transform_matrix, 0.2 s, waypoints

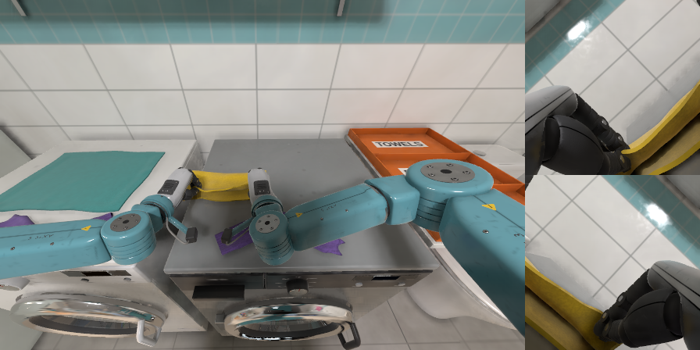R 575 19 39, 65 7 -75, 75 8 66, 0, tips 13 46 124, 21 44 124, 2 50 127. L 575 191 41, 66 -6 -75, -75 7 -66, 0, tips 15 -39 125, 22 -48 125, 3 -46 125. Base. Head 0 40. Camera 209 0 393, 76 0 -65, 0 -100 0
right matrix: -0.104 0.749 0.654 0.575 0.995 0.079 0.068 0.019 0.000 0.658 -0.753 0.039; gripper: 0.000; thumb: 0.013 0.046 0.124; index: 0.021 0.044 0.124; middle: 0.002 0.050 0.127
left matrix: -0.090 -0.750 0.655 0.575 -0.996 0.065 -0.063 0.191 0.004 -0.658 -0.753 0.041; gripper: 0.000; thumb: 0.015 -0.039 0.125; index: 0.022 -0.048 0.125; middle: 0.003 -0.046 0.125
base: 0.000 0.000 0.000
head: 0.000 0.701

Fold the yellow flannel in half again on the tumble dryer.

right matrix: -0.095 0.744 0.661 0.570 0.995 0.073 0.062 0.020 -0.002 0.664 -0.748 0.033; thumb: 0.019 0.079 0.107; index: 0.018 0.025 0.113; middle: 0.006 0.035 0.118
left matrix: -0.090 -0.742 0.664 0.570 -0.996 0.064 -0.063 0.193 0.004 -0.667 -0.745 0.035; thumb: 0.019 -0.074 0.107; index: 0.018 -0.026 0.113; middle: 0.006 -0.035 0.119
head: 0.002 0.701
